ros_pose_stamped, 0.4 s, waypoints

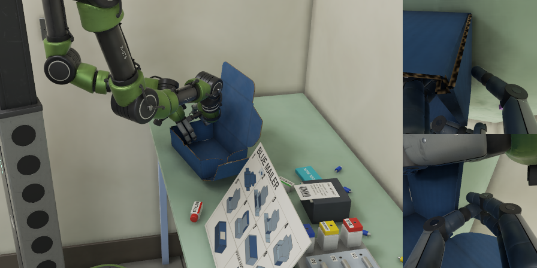R 517 122 87, 9 81 -58, -26 58 77, 0, tips 0 8 139, 12 4 146, -12 4 146. L 467 110 25, 40 -10 -91, 10 99 -7, 20, tips 0 11 145, 12 -28 147, -12 -25 147. Base. Camera -296 -1551 1043, 39 79 -48, 90 -44 0
right_pose: {position: {x: 0.5170, y: 0.1216, z: 0.0871}, orientation: {x: -0.095, y: 0.883, z: 0.449, w: 0.098}}
right_gripper: {position: 0.0000}
right_thumb: {thumb_x: 0.0000, thumb_y: 0.0082, thumb_z: 0.1388}
right_index: {index_x: 0.0115, index_y: 0.0037, index_z: 0.1460}
right_middle: {middle_x: -0.0115, middle_y: 0.0037, middle_z: 0.1461}
left_pose: {position: {x: 0.4669, y: 0.1098, z: 0.0253}, orientation: {x: 0.040, y: 0.976, z: -0.044, w: 0.208}}
left_gripper: {position: 0.0202}
left_thumb: {thumb_x: 0.0000, thumb_y: 0.0106, thumb_z: 0.1455}
left_index: {index_x: 0.0115, index_y: -0.0282, index_z: 0.1473}
left_middle: {middle_x: -0.0115, middle_y: -0.0252, middle_z: 0.1473}
base: {forward: 0.0000, left: 0.0000, turn_left: 0.000}

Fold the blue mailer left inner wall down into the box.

right_pose: {position: {x: 0.5133, y: 0.1279, z: 0.0971}, orientation: {x: -0.110, y: 0.870, z: 0.469, w: 0.100}}
right_thumb: {thumb_x: 0.0000, thumb_y: 0.0046, thumb_z: 0.1399}
right_index: {index_x: 0.0115, index_y: -0.0051, index_z: 0.1426}
right_middle: {middle_x: -0.0115, middle_y: -0.0047, middle_z: 0.1424}
left_pose: {position: {x: 0.4687, y: 0.1134, z: 0.0253}, orientation: {x: 0.039, y: 0.977, z: -0.041, w: 0.205}}
left_gripper: {position: 0.0000}
left_thumb: {thumb_x: 0.0000, thumb_y: -0.0063, thumb_z: 0.1375}
left_index: {index_x: 0.0115, index_y: -0.0126, index_z: 0.1429}
left_middle: {middle_x: -0.0115, middle_y: -0.0098, middle_z: 0.1425}
base: {forward: -0.0001, left: -0.0001, turn_left: 0.000}
